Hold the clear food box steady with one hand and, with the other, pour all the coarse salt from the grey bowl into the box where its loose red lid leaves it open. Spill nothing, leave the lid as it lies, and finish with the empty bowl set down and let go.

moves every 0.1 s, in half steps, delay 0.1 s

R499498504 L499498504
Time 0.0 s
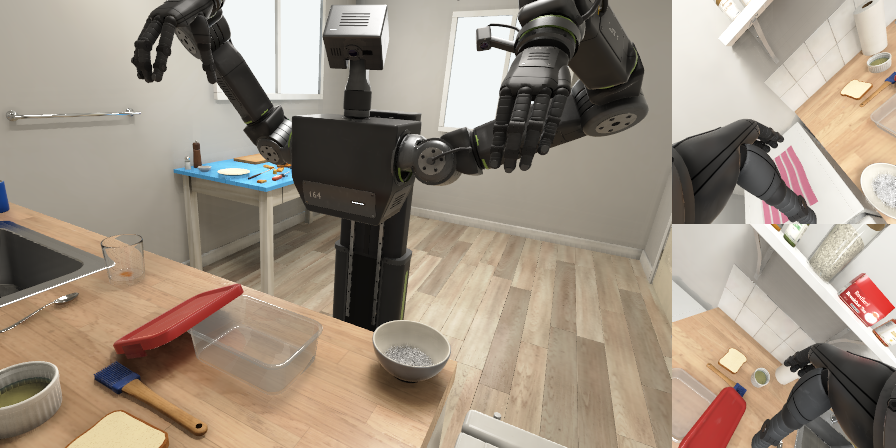C520 R446503402500600500449500414081t513490603i518589604m503589605r489590602l476588586e427479490 L549521365499600500550500587081t513510603i518411604m503410605r489410602l476412586e615505428

Rm500499500
Ri498500500m500484499r500491501l500498501
Ri496500500m500463488r500464495l502480506
Ri496500500m501453468r502446473l505455497
Ri497500500m502464463r502457456l506448473
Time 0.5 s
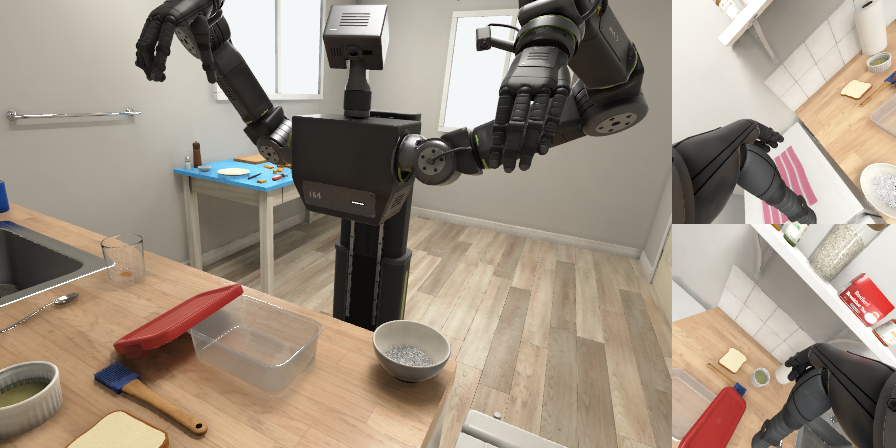C520 R446503402500600500449500414078t513490603i516589604m503571603r489576603l477582588e427479490 L549521365499600500550500587081t513510603i518411604m503410605r489410602l476412586e615505428

Rm501484473r502480463l503468461
Rl502489471
Rm500499495l500500486
R500500503m500500496r500500495l501500495 Lm500501500r500501500
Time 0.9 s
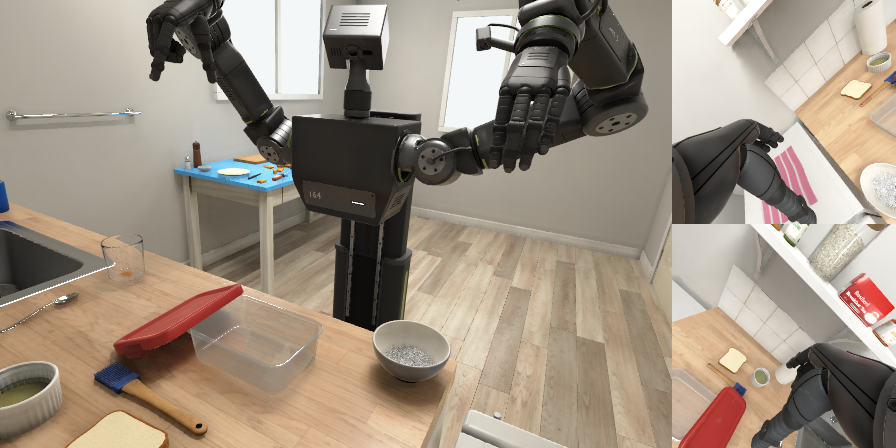C520 R446503402500600500449500414060t513489603i513589604m505536566r491533560l482532554e427479490 L549521365500600500550500587081t513510603i518411604m503410605r489410602l476412586e615505428

R504510504t500506501i500495501 L496508499497504503500t500494501i500506501m500506500r500506500l500504502
R510528504t500511501i500489501e503496506 L490522490496510507500t500489501i500511501m500512500r500512500l500509504e504510499
R521552504497500500500t500512501i500488501 L481542479493520513500t500488501i500512501m500512500r500512500e511532488
R530574504496500501500t500513500i500487500 L473562471489528517500t500488500i500511500m500512500r500512500l500505502e517560477
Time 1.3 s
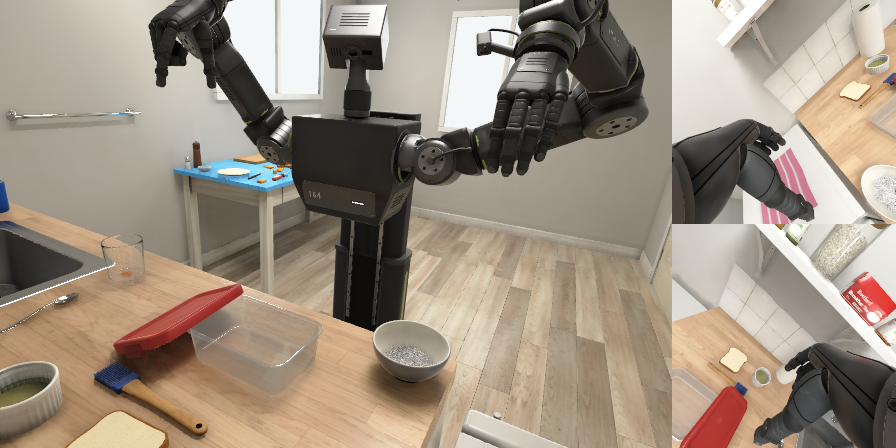C520 R447505402500600500450500414052t513495604i513583605m505537563r491533556l482532551e427479490 L548522364498600499552501586075t513505604i518417605m503416605r490416602l476416588e616506427

R537590505t500512500i500488500 L467578468486534523500t500498500i500501500m500501500r500506500l500505502e518588464
R538598504496500501500t500504500i500496500l500500499 L465588467485536524500t500493500i500503500m500502500r500505500l501507502e518620456
R541600503t500509500i500491500m501500498r500501498l500500498 L467594471486536526500t500496500i500503500m500504500r500503500
R540602505496500501500t500503500i500498500m501500500r500501500l500501500 L471598478485536527500i500504500m500505500r500503500l500504501
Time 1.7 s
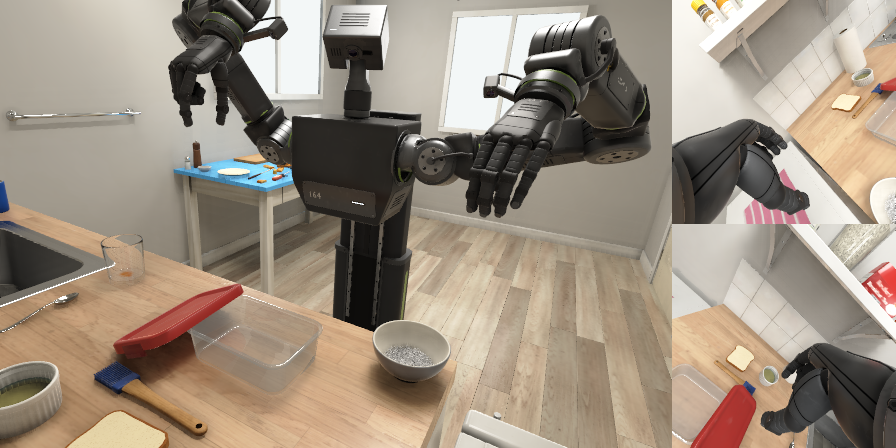C520 R453520402499600498449498414032t513508605i513569605m505537562r491533555l482532550e427479490 L542535358486599494566514574056t513494605i518426606m503425605r490428602l477426591e618517423

R540602505t500503500i500496500 L473600491485538527500t500498500i500504500m500504500
R540602505i500501500m500500501r500500501l500500501e515504470 L476602502485538527500t500496500i500501500m500501500
R540602505497500500500 L482602516485538524500t500499500i500501500m500501500
R540602505496500501500 L492602531485538524500t500497500i500501500m500502500
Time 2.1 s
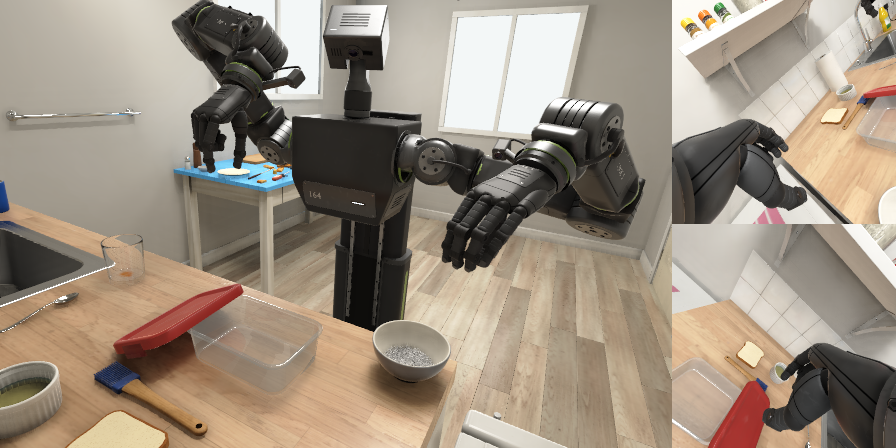C520 R459536402498600496449496414026t513512605i513565605m506537562r492534555l482533550e428480487 L538550355470595491577530557048t513490605i518430606m503429605r490430602l477428592e617549416

R538604506 L505596547485538524500t500501500m500501500e474648556
R538604506497498503500e514526442 L515590559486536526500e484622574
R537604505497498503500e502544432 L524580570486536526500e499592585
R537604505496498501500e501550429 L528574577486538526500e507570590
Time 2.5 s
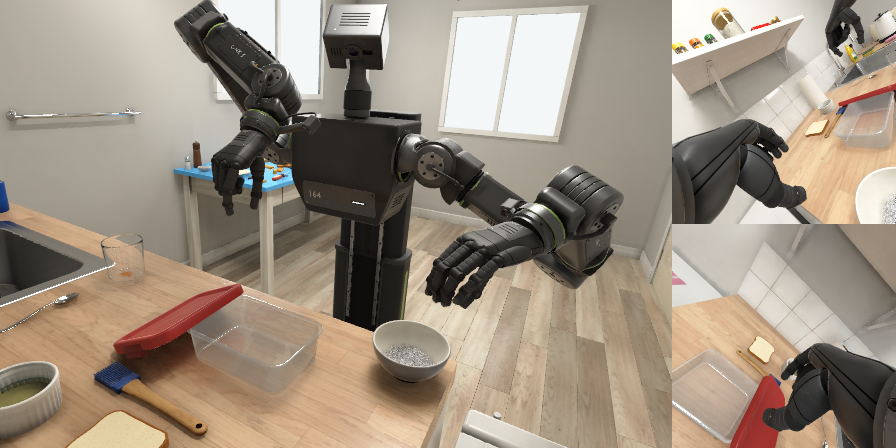C520 R465553402496600495450494414027t513512605i513566605m505537562r492534555l482533550e432481480 L538566362455589491581545538047t513490605i518430606m503431605r490430602l477428592e612575423

R535604504e501558426 L531568580486538523500e514548592
R534604505496500501500e504562426 L535564581486540523500e517534589
R531598505496500501500 L534560577486536523500e516522579
R527590504 L532554567489534523500e514514566
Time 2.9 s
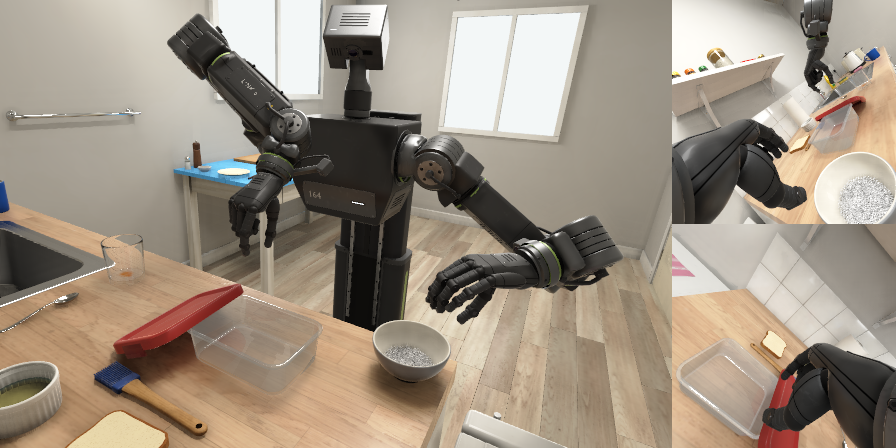C520 R470567402496600493450492414027t513512605i513566605m505537562r492534555l482533550e432489469 L542575373444582493580556519047t513491605i518431606m503431605r490430602l477428592e613586438

R521574504 L526546553490528519500e511506549
R516558504497500500500 L519538541495524514500e508500532
R510538504 L512526528496516510500e506498517
Le504496507
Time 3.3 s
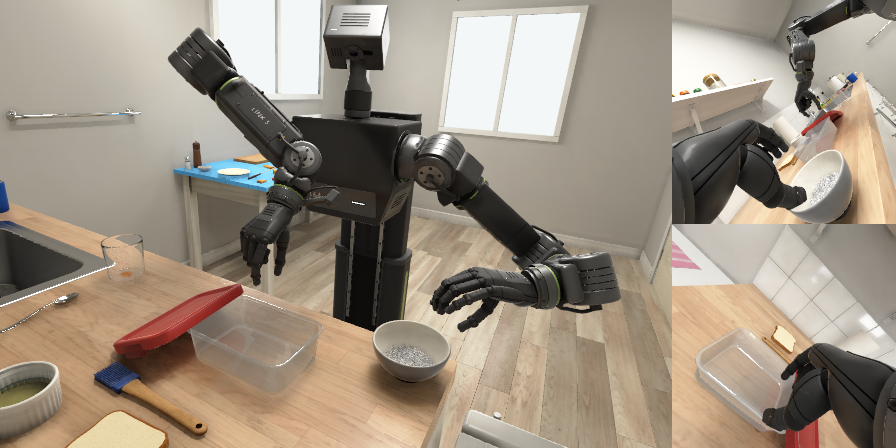C520 R474581403495600492450490414027t513512605i513566605m505537562r492534555l482533550e434496460 L546584382434575499575566502047t513491605i518431606m503431605r490430602l477428592e615588447

hold
hold
hold
hold
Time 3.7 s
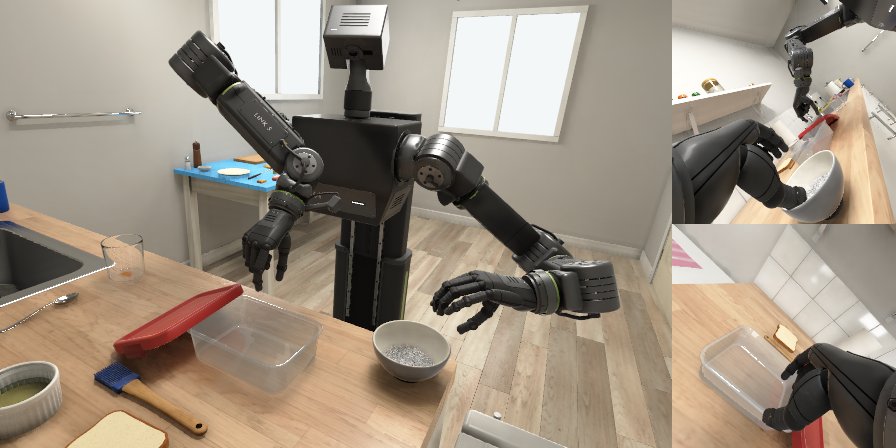C520 R475583403495599491450490414027t513512605i513566605m505537562r492534555l482533550e435498459 L547585384432574500574568500047t513491605i518431606m503431605r490430602l477428592e615588449

hold
hold
R499498504 L499498504
hold
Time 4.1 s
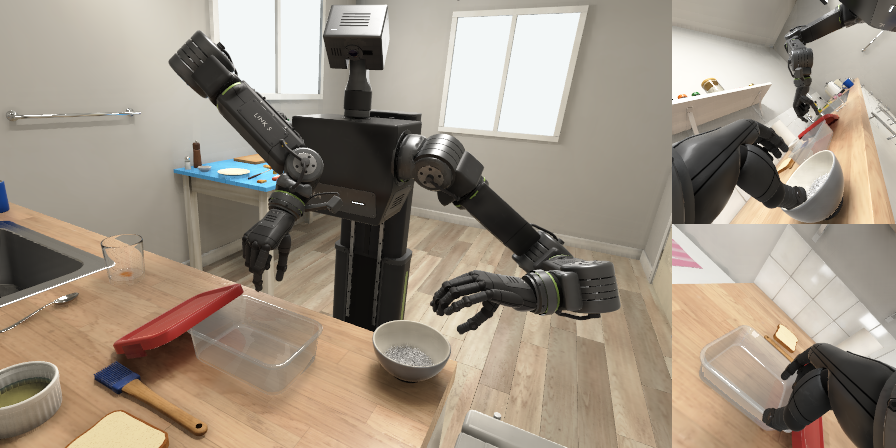C520 R475583403495599491450490414027t513512605i513566605m505537562r492534555l482533550e435498459 L547585384432574500574568500047t513491605i518431606m503431605r490430602l477428592e615587449

hold
hold
L494512506e507492501
L490526507e510488504
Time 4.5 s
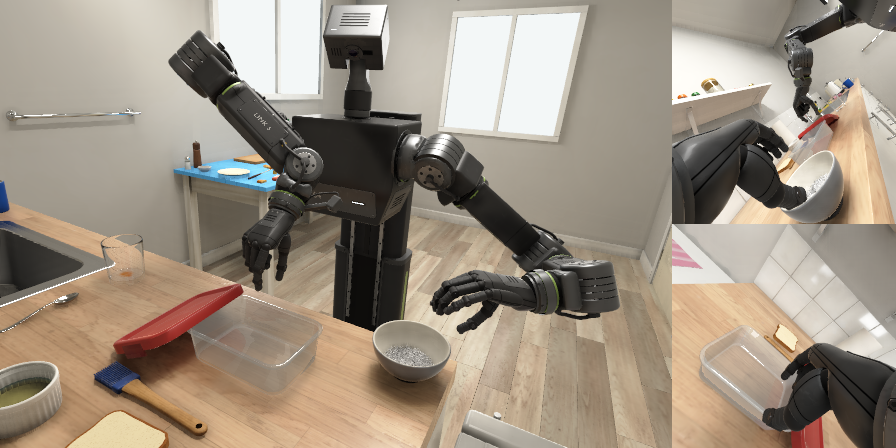C520 R475583403495599491450490414027t513512605i513566605m505537562r492534555l482533550e435498459 L547585384432574500574568500047t513491605i518431606m503431605r490430602l477428592e615587449

L489542509e507492507
L490550507
L493556507
L494558506500500497500
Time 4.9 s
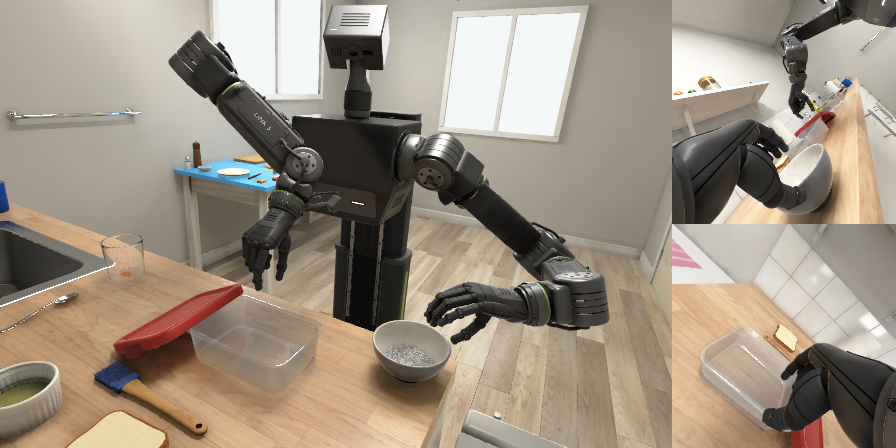C520 R475583403495599491450490414027t513512605i513566605m505537562r492534555l482533550e435498459 L545592385432574500574568500047t513491605i518431606m503431605r490430602l477428592e617587450

L497550506
L499540504
L500524503
hold
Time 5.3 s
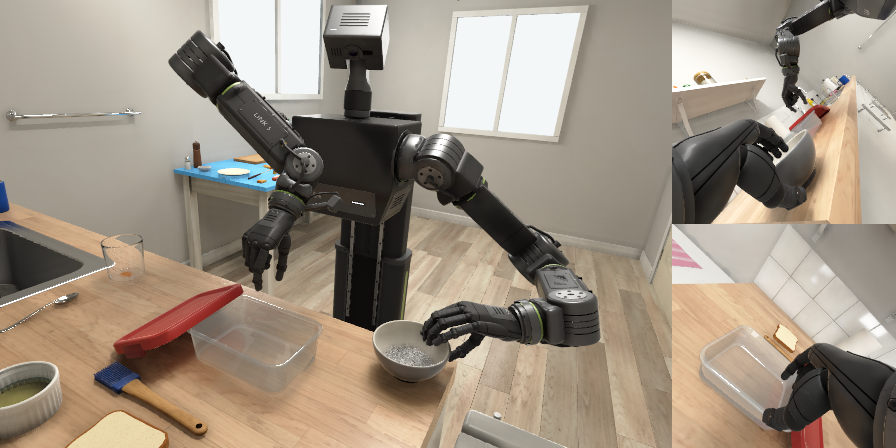C520 R475583403495599491450490414027t513512605i513566605m505537562r492534555l482533550e435498459 L545599385433574501574567500047t513491605i518431606m503431605r490430602l477428592e615589452

hold
hold
hold
R499504504 Lt500495500i500504500m500505500r500505500l500504500
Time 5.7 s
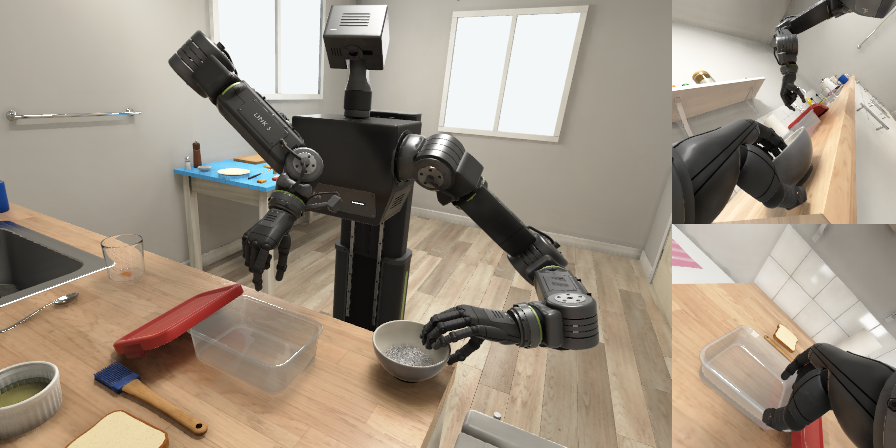C520 R475583403495599491450490414027t513512605i513566605m505537562r492534555l482533550e435498459 L545601385433574500574567500047t513491605i518431606m503431605r490430602l477428592e615589452

R499512504
R499518504 Li500505500m500505500r500505500l500504500
R499522504 Lt500496500i500505500m500505500r500505500l500504500
R499522504 Lt500496500i500506500m500505500r500505500l500504500
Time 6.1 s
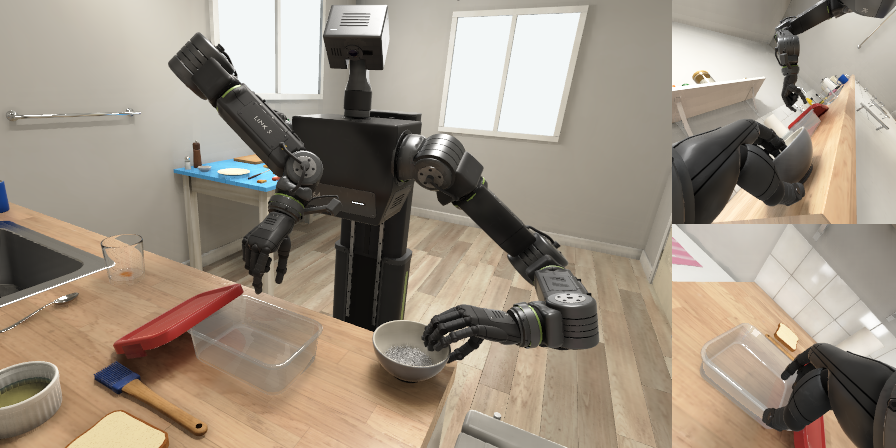C520 R475585403495599491450490414027t513512605i513566605m505537562r492534555l482533550e435499458 L545601385433574500574567500038t513486605i518435606m503436605r490435602l477433592e615589452

R499524504 Lt500496500i500506500m500505500r500505500l500504500
R499524504 Lt500496500i500506500m500505500r500505500l500504500
R499524504 Lt500496500i500506500m500505500r500505500l500504500
R499524501 Lt500495500i500506500m500505500r500505500l500505500
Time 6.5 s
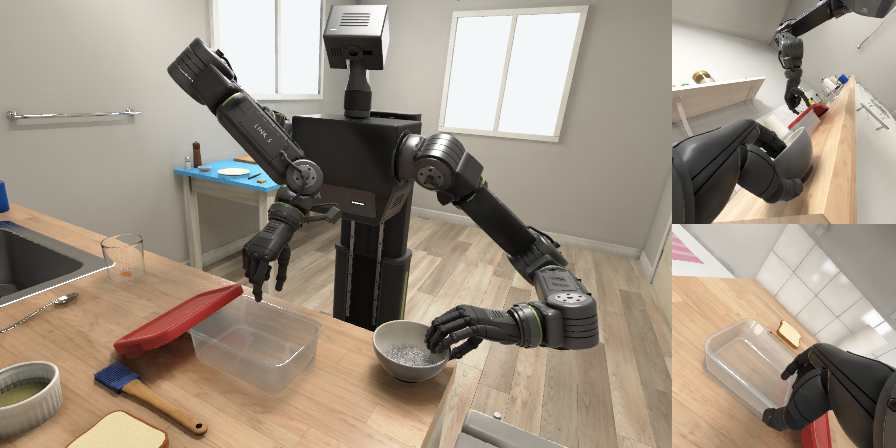C520 R475589403495599491450490414027t513512605i513566605m505537562r492534555l482533550e435501457 L545601385433574500574567500026t513481605i517443606m504442605r490442602l477438592e615589452

R499524501 Lt500495500i500506500m500505500r500505500l500505500
R500524503 Lt500495500i500507500m500505500r500505500l500505500
R500524503 Lt500495500i500507500m500505500r500505500l500506500
R500524503 Lt500495500i500507500m500505500r500505500l500506500
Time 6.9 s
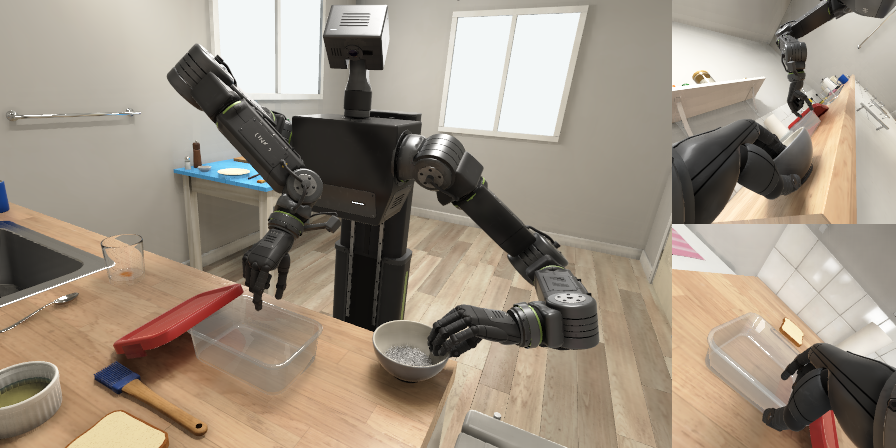C520 R475592403495599491450490414027t513512605i513566605m505537562r492534555l482533550e435504455 L545601385433574500574567500016t513477605i517449606m504447605r490447602l477443592e615589452

R499524501 Lt499495500i500507500m500506500r500505500l500506500
R499520501 Lt499499500i500502499m500506500r500505500l501500500
R499514501 Li500501498m500506499r500506500
R500508503 Lt501486496i500508497m500501498r500508500l500502499
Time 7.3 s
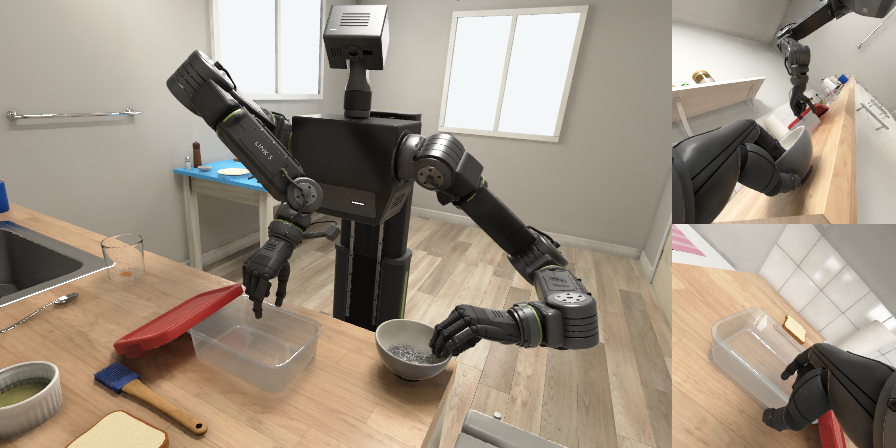C520 R475596403495599491450490414027t513512605i513566605m505537562r492534555l482533550e436507453 L545601385433575500575567500009t512477606i518454607m504455606r490454602l477448592e615589452

Lt503472489i499515494m500503497l500502499
Lt505463480i498521490m500506495l500503499
Lt505462478i497523488m500507496r501507497l500503500
Li497522489m501505498r502507496l500503500
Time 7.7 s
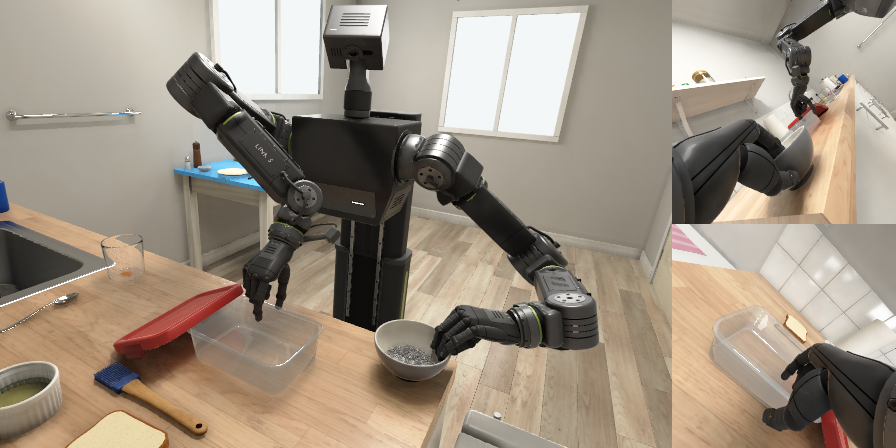C520 R475597403495599491450490414027t513512605i513566605m505537562r492534555l482533550e436507452 L545601385433575500575567500002t513472604i519456606m503458603r489459603l477448591e615589452

Lr502507496
Ll500503499
Lr500504497
hold
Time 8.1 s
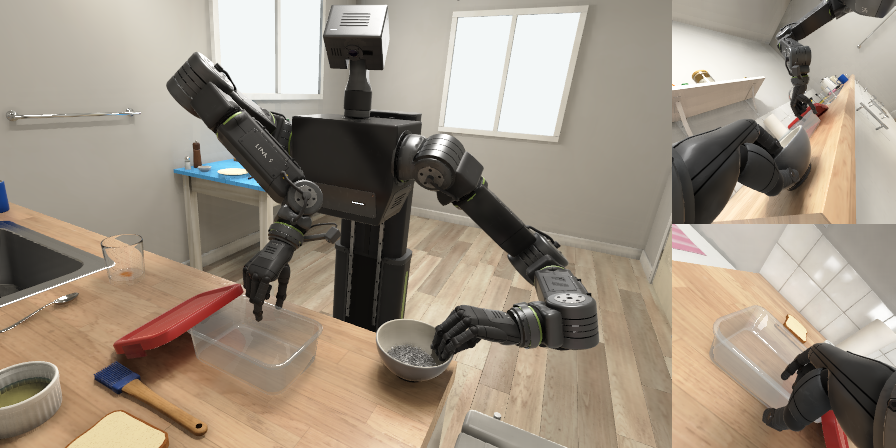C520 R475597403495599491450490414027t513512605i513566605m505537562r492534555l482533550e436507452 L545601385434575501575566500000t514471604i517457606m504460603r490461602l477451591e615589452

L500494503
hold
hold
hold
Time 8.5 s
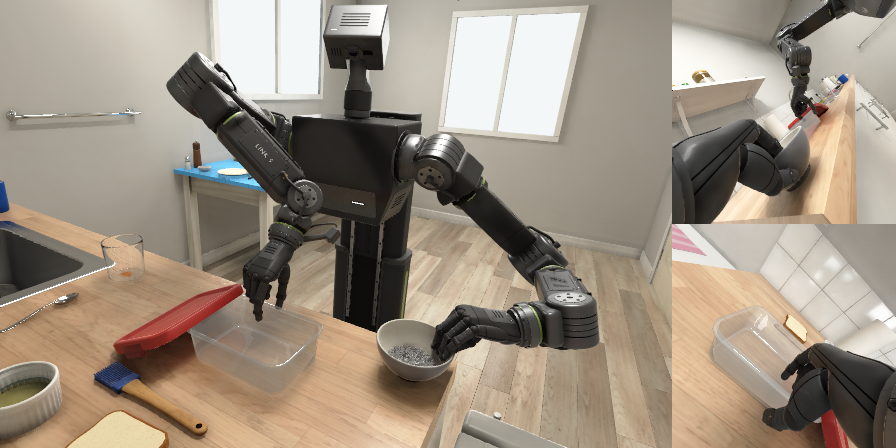C520 R475597403495599491450490414027t513512605i513566605m505537562r492534555l482533550e436507453 L545601385434575501575566500000t514471604i517457606m504460603r489461601l477452591e615589452

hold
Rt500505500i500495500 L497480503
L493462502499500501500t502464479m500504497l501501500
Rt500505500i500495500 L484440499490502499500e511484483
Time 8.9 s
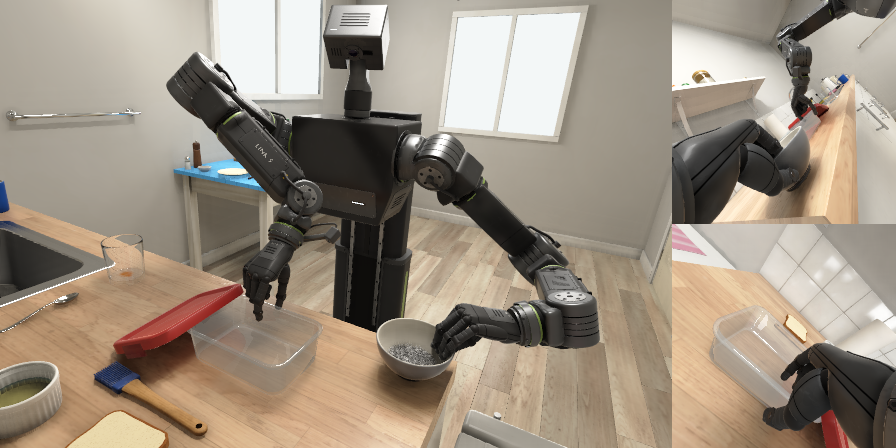C520 R475597403495599491450490414025t513513605i513565605m505537562r492534555l482533550e436507453 L545600385434575501575566500000t514471604i517457606m504460603r489461601l477452591e615589452

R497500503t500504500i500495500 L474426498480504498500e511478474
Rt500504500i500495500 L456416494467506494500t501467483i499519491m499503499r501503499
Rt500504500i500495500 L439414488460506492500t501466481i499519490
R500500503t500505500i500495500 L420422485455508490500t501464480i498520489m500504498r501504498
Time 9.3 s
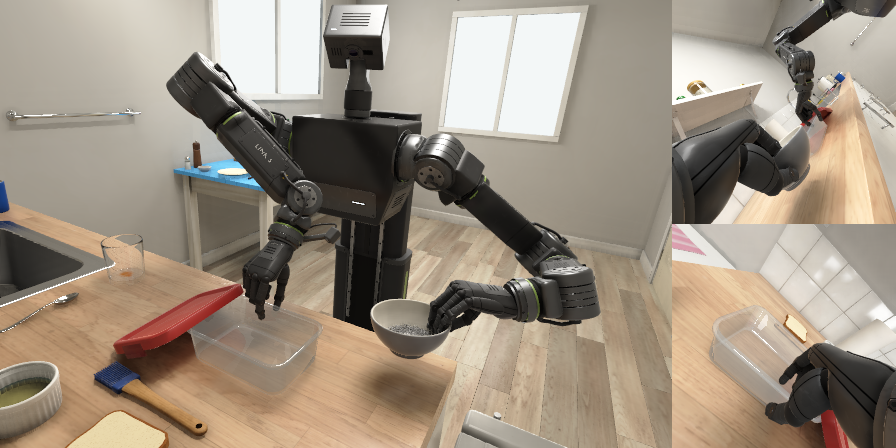C520 R474597403495599491450490414015t513519605i513558605m505537562r492534555l482533550e436507452 L540589383435576494576564491000t514471604i517458606m504460602r489461601l477452591e616586448

R500500503t500505500i500495500 L408432481453508491500
Rt500505500i500495500 L399444478450508491500i498519490l500501500
Rt499505500i500495500 L393456475452508492500e485452406
R499500504t499505500i500495500 L391468475450508491500
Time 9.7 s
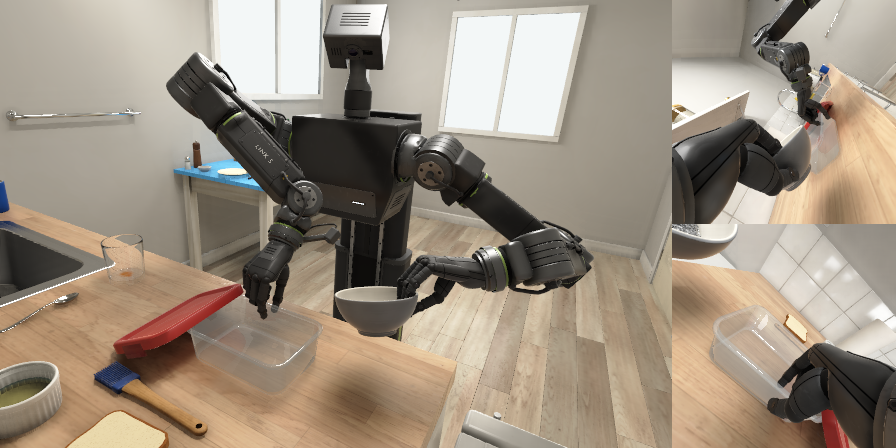C520 R475597403495599491450490414007t513525605i513552606m505537562r492534555l482533550e436508452 L526579379440577478579554473000t515471604i518458605m505460602r489461601l477452591e616581436

Rt500505500i501495500 L389478474450508491500
Rt500505500i501494500 L389488474450508491500
Rt500506500i501494500 L392494474452508490500t500464480l501502499
R500500503t500506500 L399500475455506492500
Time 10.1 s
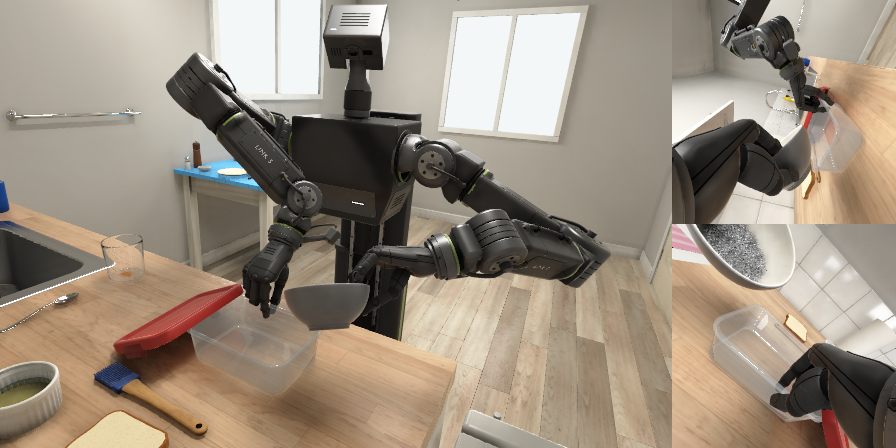C520 R474598403495599491450490414000t513530605i514547606m505537562r492534555l482533550e436508452 L511576374442573463580542458000t515471604i518458605m505460602r489461601l477452592e612573420

Rt500503499i500497499 L409506479460506492500
Rt501506498i501493498m500500499 L425508483466506495500
Rt502510496i502489496m500500497r500500498l501500498 L440508490473504496500
Rt501514495i502487495 L463506495
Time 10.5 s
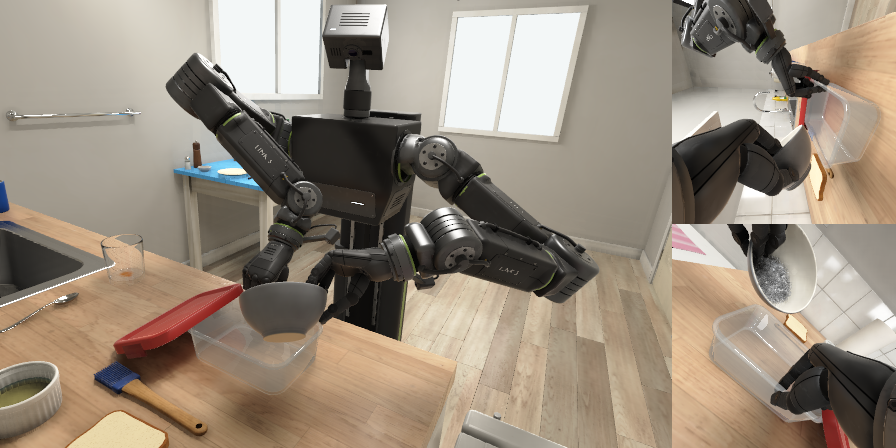C520 R474598403495599491450490414000t512532605i514544606m505537562r492534555l482533550e436508452 L495577369445566449580526447000t515471604i518458605m505460602r489460601l477452591e601576410

Rm500500497r500500497
Rt501513495m500500497l501500498
Rr500500498 L497498503
Rm500500497r500500498l500500498 Lt499465480i498518491r502505498l502502500
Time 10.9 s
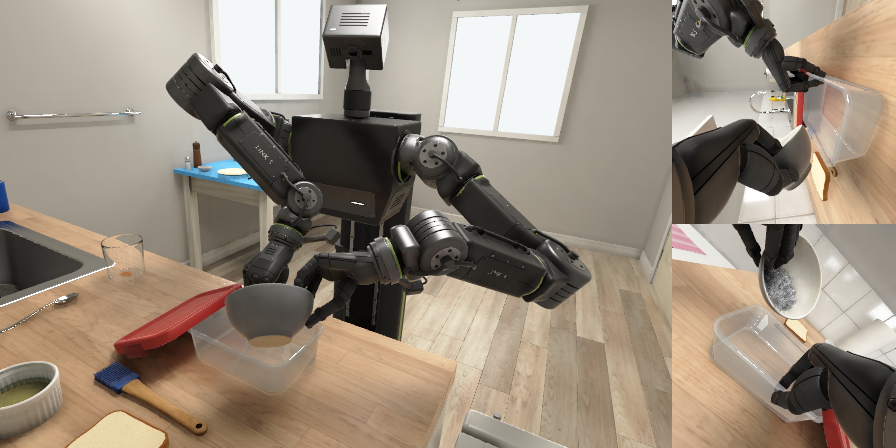C520 R475598403495599491450490414000t512533605i514544606m505537558r492534553l483533548e436508452 L492578368445563446580523445000t515471604i518458605m505460602r489460601l477452591e597578409

hold
Rm500500497r500500498l500500498
hold
Rm500500498r500500498l500501498 L499498504
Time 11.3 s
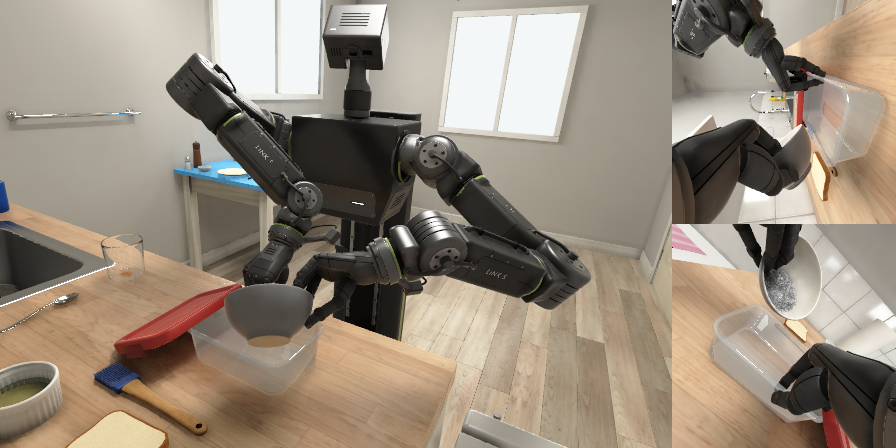C520 R475598403495599491450490414000t512533604i514544606m505537555r492534550l482533545e436508452 L492578368445563446580523445000t514471604i517458605m505460602r490460602l478451592e596578408

hold
hold
Rm500501499r500501499l500501499
hold
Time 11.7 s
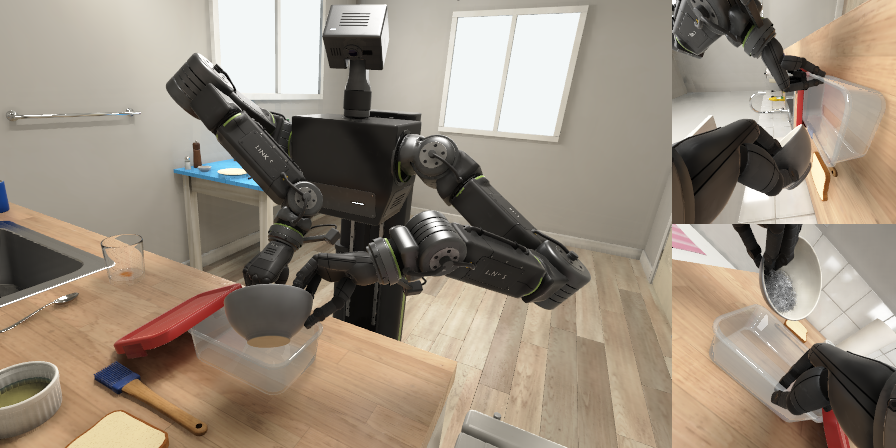C520 R475598403495599491450490414000t512533604i514544606m506537553r492534549l482534544e436508452 L492578368445563446580523445000t514471604i517458605m505460602r490460602l478451592e596578408

hold
hold
Rr500501499l500501499 L497496506490504499500
L496496507480508498500
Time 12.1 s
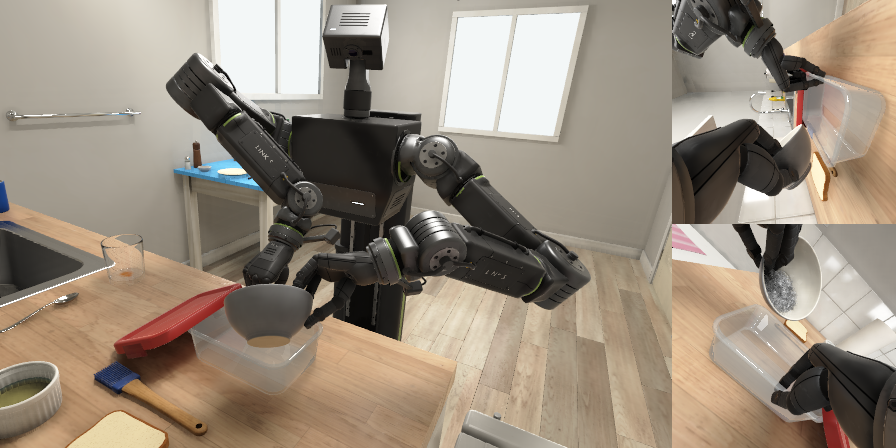C520 R475598403495599491450490414000t512533604i514544606m505538553r492535548l482535543e436508452 L492578368445563446580523445000t514471604i517458605m505460602r490460602l478451592e596578408

L493496510467514496500t498465480l500503499
L492496511460516495500
L492496514456518494500
L493496516455518495500
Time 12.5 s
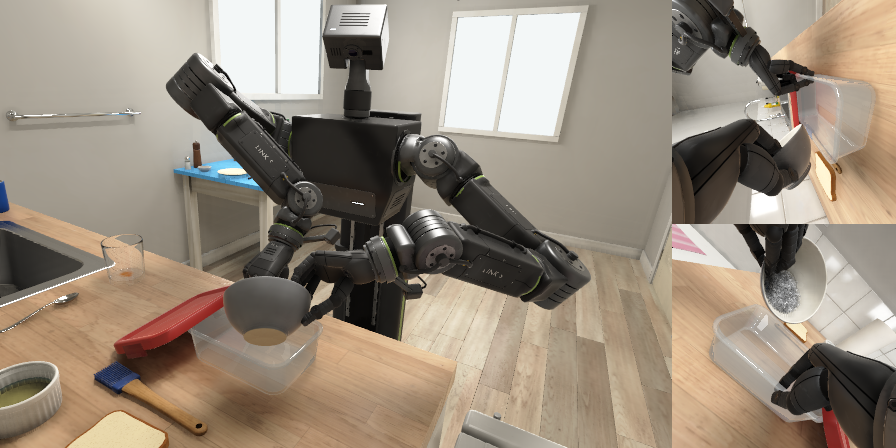C520 R475598403495599491450490414000t512533604i514544606m505538553r492535547l482536542e436508452 L491578369443556441577513438000t514471604i517458605m505460602r490460602l478452592e596578408

L492494517455518495500
L495494517455518498500
L493492519456518499500
L495490520456518499500
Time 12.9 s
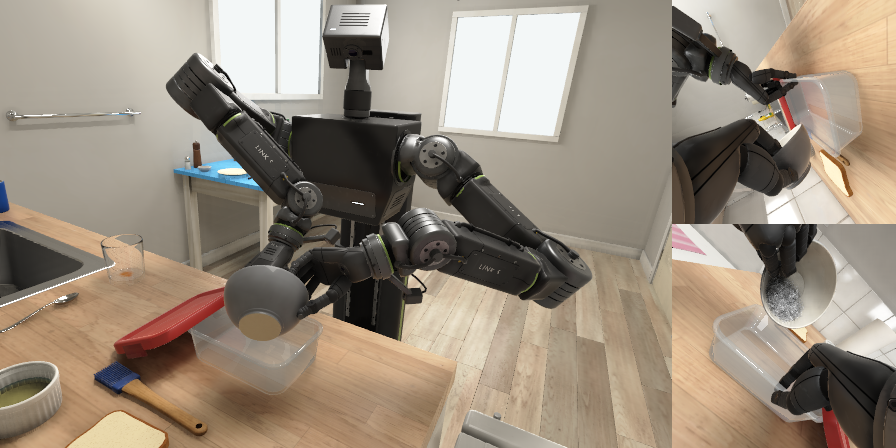C520 R475598403495599491450490414000t512533604i514544606m505538553r492535547l482536542e436508452 L489577371437541434570492429000t513471604i517458605m505460602r490460602l478452592e597577409

L496490518458516501500
L499492518460516501500
L499494518465514502500
L499494518466512503500
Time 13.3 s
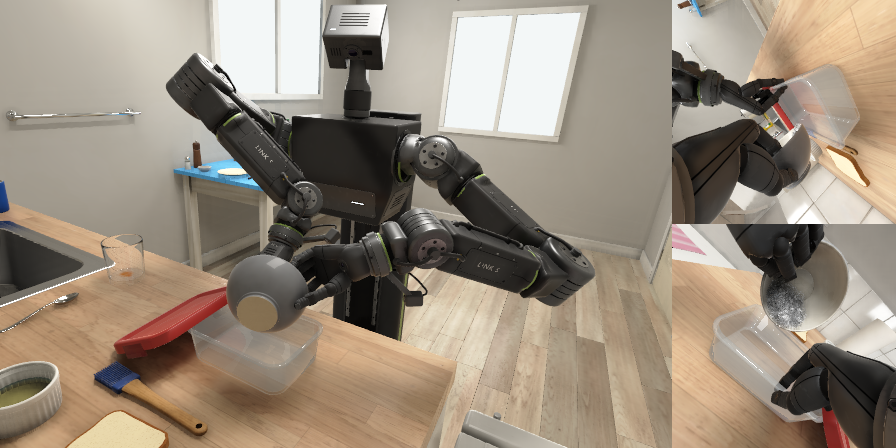C520 R475598403495599491450490414000t512533604i514544606m505538553r492535547l482536542e436508452 L489575373431526432563475427000t513471604i517458605m505460602r490460602l478452592e599577410

L499494518466512503500t499465481i499517491m499505497l501504499
L500496517466512503500
L500496517466512503500
L502498518466510506500t499466481m500503498
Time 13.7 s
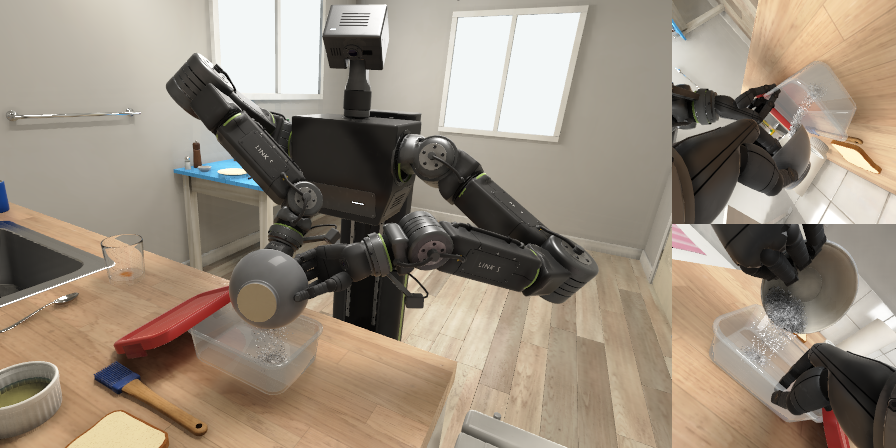C520 R475598403495599491450490414000t512533604i514544606m505538553r492535547l482536542e436508452 L488574376427512433559463428000t513470604i517458605m504460602r490460602l478452592e601576411

L502498518466510506500
L502500518466510506500
L502502518466510506500
L503502520466508506500
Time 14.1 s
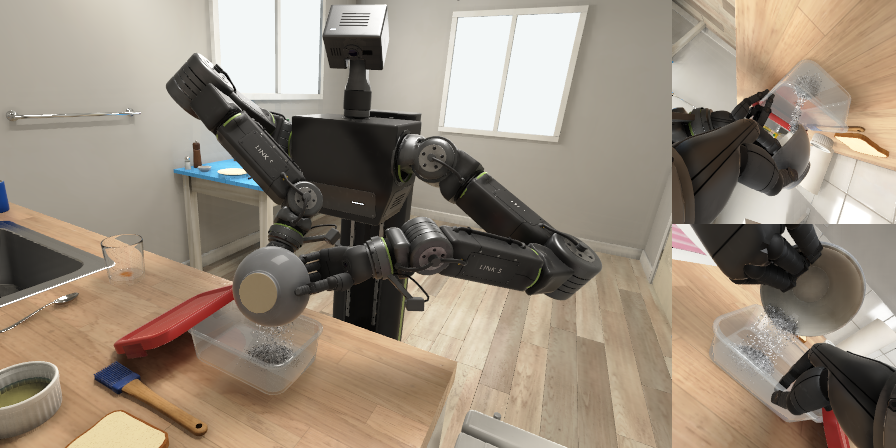C520 R475598403495599491450490414000t512533604i514544606m505538553r492535547l482536542e436508452 L489574378423498437556452433000t513470604i517457605m503459602r490460602l478452592e603576413

L503502517469508506500
L503502514476506505500
L502500510485504505500
Li499518492l500504498
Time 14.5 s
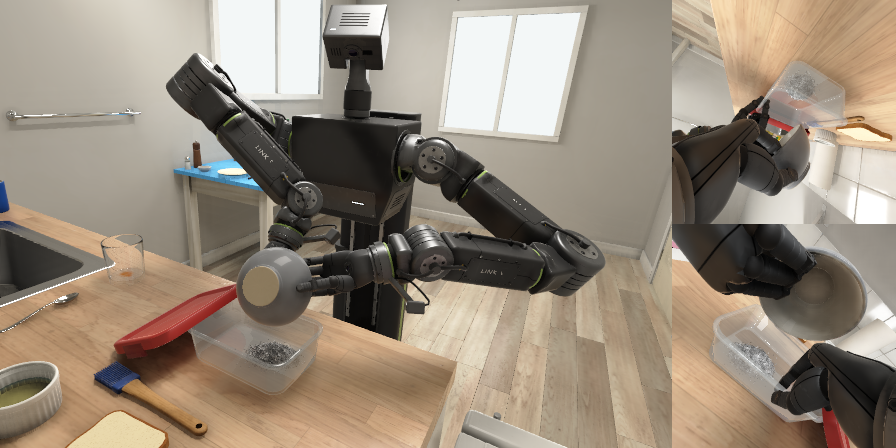C520 R475598403495599491450490414000t512533604i514544606m505538553r492535547l482536542e436508452 L489574380420486441555443439000t513470604i517457605m503459602r490460602l478452592e606575415

hold
hold
hold
hold
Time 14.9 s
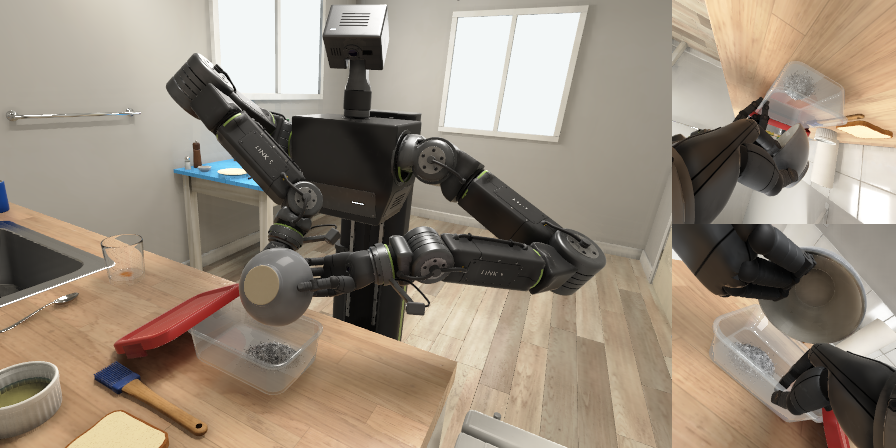C520 R475598403495599491450490414000t512533604i514544606m505538553r492535547l482536542e436508452 L489574381420484442555442440000t513470604i517457606m503459602r490460602l478453591e606574415

hold
hold
hold
hold
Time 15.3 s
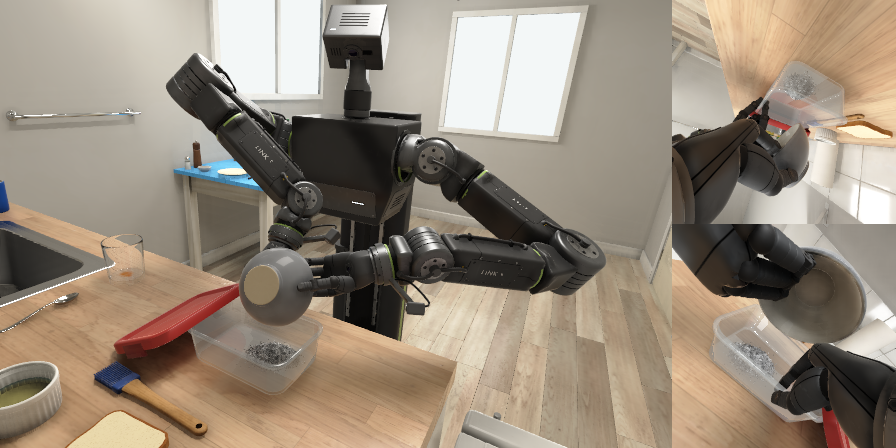C520 R475598403495599491450490414000t512533604i514544606m505538553r492535547l482536542e436508452 L489574381420484442555442440000t513470604i517457606m503459602r490460602l478453591e606574415

Rt501506498i501493498 L497496500510498498500
Rt499500500i500499500 L497494494521494495500
Rt500499500i500501500 L494492489532492492500
Rt500499500i500501500 L494492486541488492500t498466482m500503499l499503499e474514486
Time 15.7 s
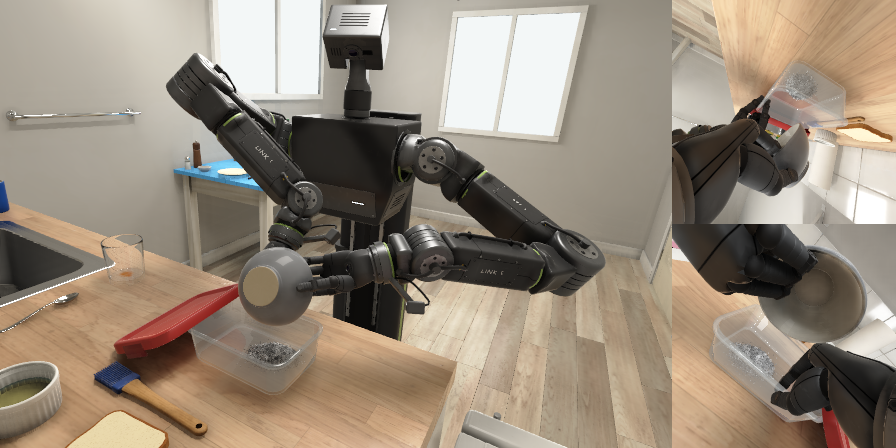C520 R475598403495599491450490414000t512532605i514544606m505538553r492535547l482536542e436508452 L489574380421487440555444438000t513470604i517457606m503459602r490460602l478453591e606575415

Rt500498500i500502500 L494492483545488493500e473516485
R499498504t500498500i499504500 L495494482547486495500
R499486504t500492499i498514499m500499504r500500502l500499503e503488506 L497496483547486495500
R500470503t500487499i498521497m500500505r500499503l500499502 L497498483548484496500
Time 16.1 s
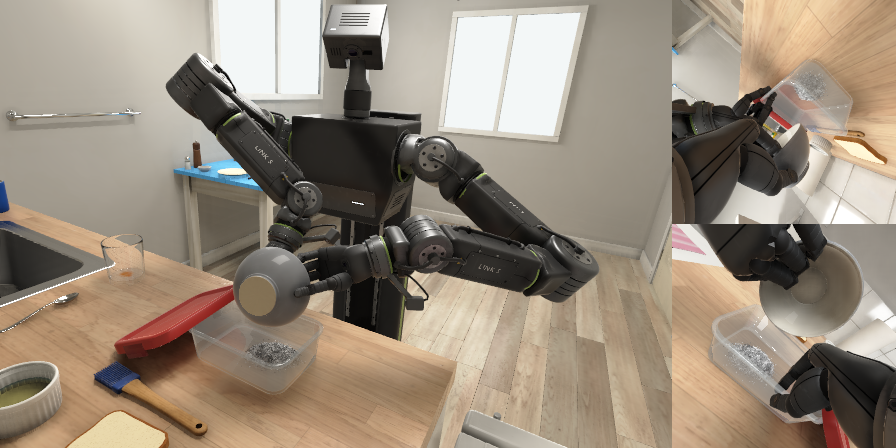C520 R474598403495599491450490414000t512529605i514544606m505538553r492535547l482536542e436508452 L489574377424505435557457430000t512471604i517458606m503460602r490460602l477453591e602576412

R501450504t500483500i499521498m500499504r500497504l501498505 L498500484548482496500
R501432504t500488500m500500502r500499505l500499502 L501502484548482496500
R497414506t500494500i500505501m500500505l501498503e489448540 L501504484547482498500
R492402506m500500505r500501503l500499502e485442550 L503506486547482501500
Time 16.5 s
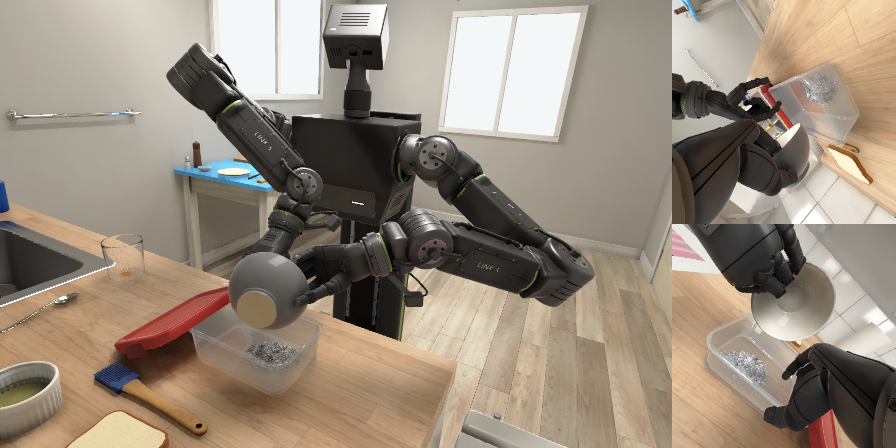C520 R475590403495599491450490414027t512513604i512567604m506537558r492533552l482533547e436503455 L489575373432527432564477427000t512471604i517458606m503460602r490460602l477453591e599577410

R485394505501500499500r500500502e478442557 L504504487547482501500
R477392503l500500502e473448560 L505502489547482503500
R473400502504500499500e473456557 L505500489547480503500
R473412502 L507500490545480505500
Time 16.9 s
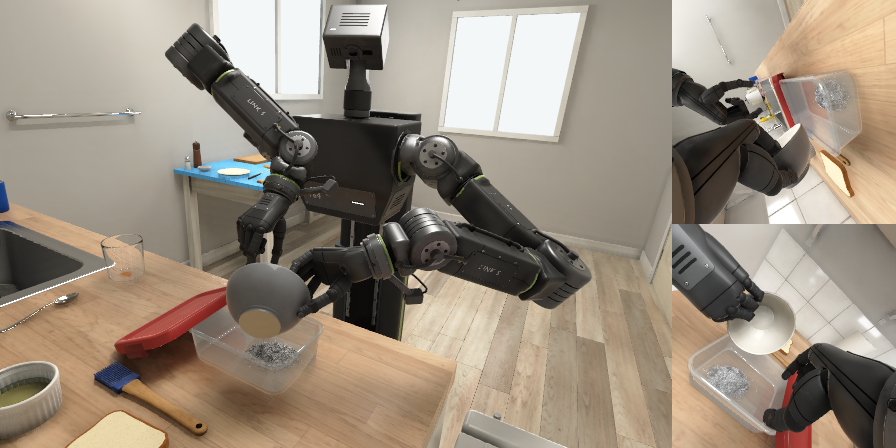C520 R472574403496600491450490414027t512512604i512567605m506537562r492534555l482532549e433494463 L490577371438544435571496430000t512471604i517458606m503460602r490460602l477453591e597578409

R479430502 L507500490545480505500
R483446503501500499500 L511498494545482508500
R489466503 L527494501547484509500t500465481l499504499
L548488510545484510500
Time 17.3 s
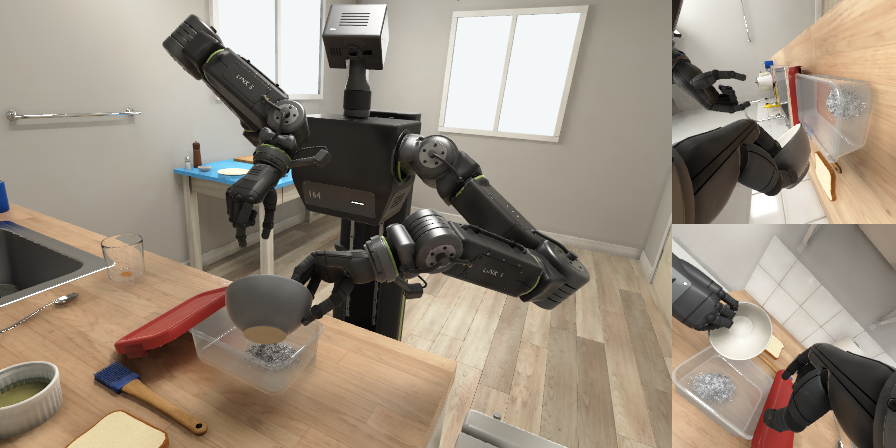C520 R469563403496600493450492414027t512512604i512567605m506537562r492534555l482532550e429489470 L491578369443558442578515439000t512471604i517458605m503460602r490460602l477453591e596578408

L577486521547488512500
L598484531547490512500
L612490536548492513500e590464573
L615498539548492513500e577490588
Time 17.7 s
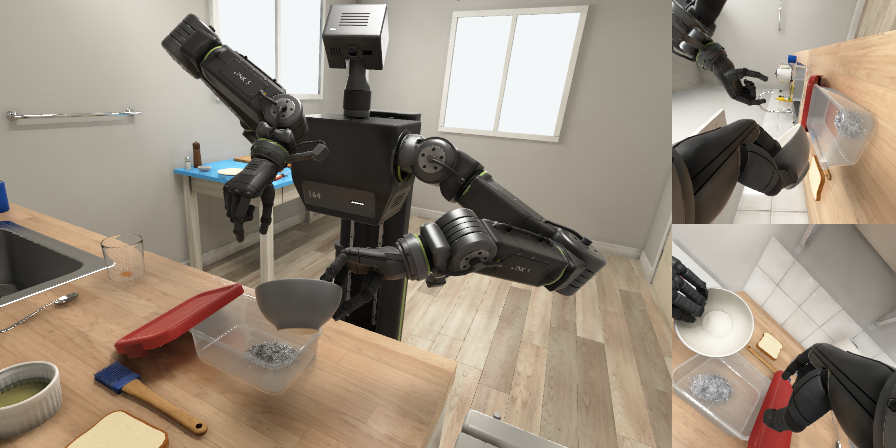C520 R468562403496600493450492414027t512512604i512567605m506537562r492534555l482532550e428489472 L501576372443567452580532450000t512471604i517458606m503460602r490461602l477454591e606574414

L615508539548492513500
L617518537548492513500
L618532536548492513500
L615544536548492513500
